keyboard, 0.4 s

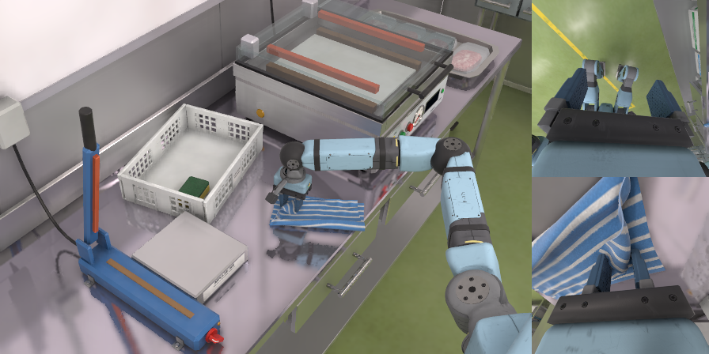R 83 1205 1253, 0 100 0, -91 0 42, 34. L -30 1041 435, 0 100 0, -15 0 99, 94. Camera 2071, 1 66 75, 100 -1 0

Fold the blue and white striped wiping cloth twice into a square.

R> a3 w2 x1
